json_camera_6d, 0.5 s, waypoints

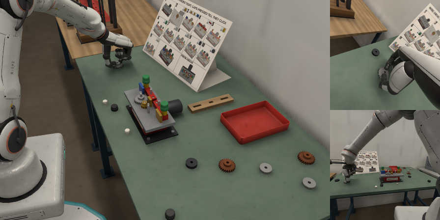R -211 -204 1422, 0 77 63, 70 -46 55, 6, tips 25 47 154, 26 85 156, 9 64 90, -14 61 80, -32 59 72. Base. Camera 755, 0 -77 -64
{"arm": {"position": [-0.211, -0.204, 1.422], "rotation": [-0.716, -0.441, 0.541, 0.698, -0.455, 0.552], "gripper": 0.006, "thumb": [0.025, 0.047, 0.154], "index": [0.026, 0.085, 0.156], "middle": [0.009, 0.064, 0.090], "ring": [-0.014, 0.061, 0.080], "little": [-0.032, 0.059, 0.072]}, "base": [0.000, 0.000, 0.000]}

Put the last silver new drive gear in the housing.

{"arm": {"position": [-0.211, -0.208, 1.418], "rotation": [-0.716, -0.441, 0.541, 0.698, -0.456, 0.552], "gripper": 0.000, "thumb": [0.026, 0.054, 0.151], "index": [0.027, 0.077, 0.152], "middle": [0.009, 0.065, 0.088], "ring": [-0.015, 0.061, 0.078], "little": [-0.031, 0.060, 0.072]}, "base": [0.000, 0.000, 0.000]}
